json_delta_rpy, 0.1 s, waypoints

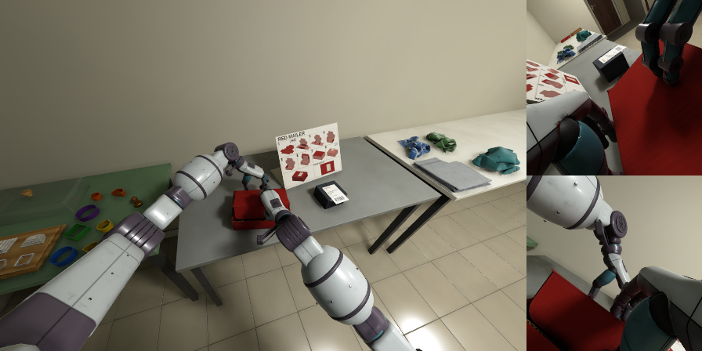R 628 -11 914, 50 14 -86, 82 23 52, 54, tips 22 22 153, 30 96 154, 6 96 154. L 785 40 856, -4 -1 -100, -19 98 0, 47, tips 21 -24 153, 30 -92 155, 6 -92 155. Base. Head 0 42. Camera 155 0 1518, 74 0 -67, 0 -100 0

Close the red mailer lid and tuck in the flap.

{"right": {"position": {"x": -0.3, "y": -0.5, "z": -4.5}, "rotation": {"roll": 0.0, "pitch": -0.6, "yaw": 0.0}, "grip": 0.44, "thumb": {"thumb_x": -0.9, "thumb_y": 0.8, "thumb_z": 0.2}, "index": {"index_x": 0.7, "index_y": 0.0, "index_z": 0.0}}, "left": {"position": {"x": -0.9, "y": -0.2, "z": -0.3}, "thumb": {"thumb_x": 1.7, "thumb_y": 0.1, "thumb_z": 0.2}, "index": {"index_x": -0.2, "index_y": 0.6, "index_z": -0.2}, "middle": {"middle_x": 0.0, "middle_y": -0.5, "middle_z": -0.1}}, "base": {"forward": 0.0, "left": 0.1, "turn_left": 0.0}, "head": {"pan": -0.2, "tilt": 0.0}}
